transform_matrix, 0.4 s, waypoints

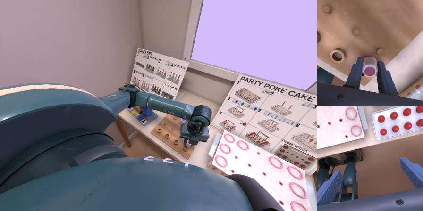R 300 -361 293, 0 0 -100, 0 -100 0, 110. L 364 73 33, -1 0 -100, 45 -89 0, 25. Base. Head 38 46. Camera 93 50 533, 55 43 -72, 62 -79 0
right matrix: 1.000 0.000 0.000 0.300 0.000 -1.000 0.000 -0.361 0.000 0.000 -1.000 0.293; gripper: 0.110
left matrix: 0.894 0.449 -0.005 0.364 0.449 -0.894 -0.004 0.073 -0.006 0.001 -1.000 0.033; gripper: 0.025
base: 0.000 0.000 0.000
head: 0.664 0.804

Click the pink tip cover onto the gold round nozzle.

left matrix: 0.893 0.449 -0.005 0.378 0.449 -0.893 -0.004 0.184 -0.006 0.001 -1.000 0.114; gripper: 0.017
head: 0.662 0.804
